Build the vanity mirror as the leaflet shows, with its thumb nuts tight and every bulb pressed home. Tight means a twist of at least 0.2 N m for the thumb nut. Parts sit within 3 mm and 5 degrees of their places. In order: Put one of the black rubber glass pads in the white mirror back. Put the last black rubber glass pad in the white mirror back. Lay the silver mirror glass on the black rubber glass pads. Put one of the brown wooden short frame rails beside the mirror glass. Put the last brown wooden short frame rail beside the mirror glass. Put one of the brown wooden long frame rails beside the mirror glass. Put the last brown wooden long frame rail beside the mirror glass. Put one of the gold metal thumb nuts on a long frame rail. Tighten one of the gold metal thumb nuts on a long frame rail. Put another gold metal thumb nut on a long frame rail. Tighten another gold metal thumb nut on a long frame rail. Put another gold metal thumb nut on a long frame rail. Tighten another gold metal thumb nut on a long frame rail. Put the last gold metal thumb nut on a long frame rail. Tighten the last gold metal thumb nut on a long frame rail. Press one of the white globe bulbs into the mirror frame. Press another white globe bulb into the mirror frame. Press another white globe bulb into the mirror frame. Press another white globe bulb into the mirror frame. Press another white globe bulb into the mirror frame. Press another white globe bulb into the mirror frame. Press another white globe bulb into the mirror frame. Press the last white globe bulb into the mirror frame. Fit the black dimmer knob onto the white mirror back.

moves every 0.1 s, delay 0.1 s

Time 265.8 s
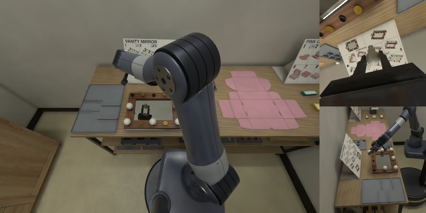C558 R467631387511577563402500518038e508544294

R475555485
R478552486
R484539489
R490525492
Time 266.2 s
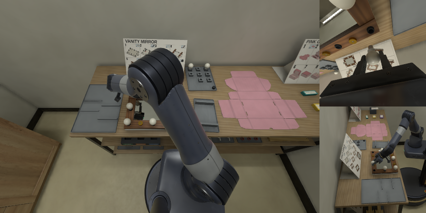C558 R455655380511577563402500518038e496555299

R496511496
hold
hold
hold
hold
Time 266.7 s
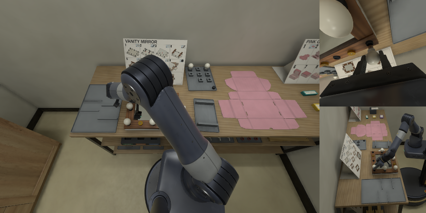C558 R452662378511577563402500517038e492558300

hold
R502499500
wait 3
R501503499
R501507499
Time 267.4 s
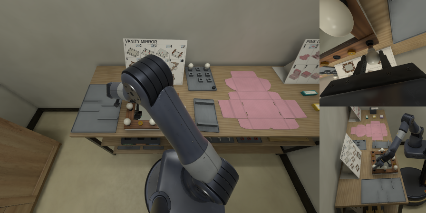C558 R453662378511577563402500517038e492558300

R501509499
R501509499
R501510499
R501510499
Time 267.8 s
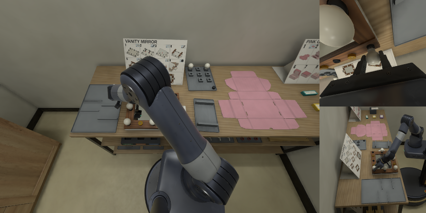C558 R453666378511577563402500517038e491560301

R501507499
hold
R501504499
R501503499
